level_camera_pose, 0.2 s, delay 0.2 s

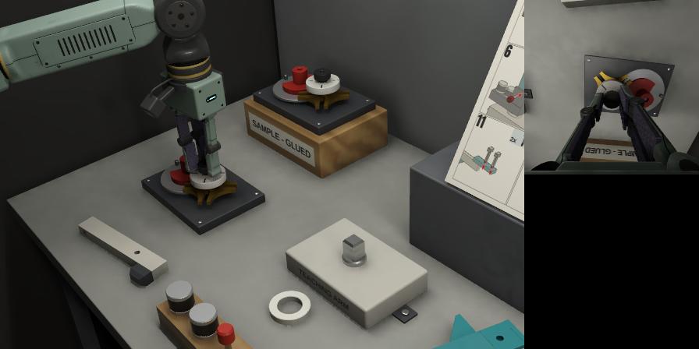R -147 584 955, 0 100 0, -68 0 74, 26. Base. Camera 664, -6 54 84, 99 10 0
R463646489500600500432500574026 B500500500

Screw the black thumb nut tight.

R463646489500600500432500574041
